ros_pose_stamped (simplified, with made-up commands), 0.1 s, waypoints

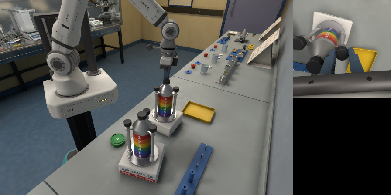R 329 395 240, -1 0 -100, -69 72 0, 25. Base. Camera 896 -47 613, -72 42 -56, 51 86 0
pose: {position: {x: 0.3294, y: 0.3952, z: 0.2396}, orientation: {x: 0.373, y: -0.928, z: 0.000, w: 0.003}}
gripper: {position: 0.0247}
base: {forward: 0.0000, left: 0.0000, turn_left: 0.000}

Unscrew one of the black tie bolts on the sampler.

pose: {position: {x: 0.3295, y: 0.3953, z: 0.2419}, orientation: {x: 0.282, y: -0.959, z: 0.000, w: 0.003}}
gripper: {position: 0.0297}
base: {forward: 0.0006, left: 0.0000, turn_left: 0.000}
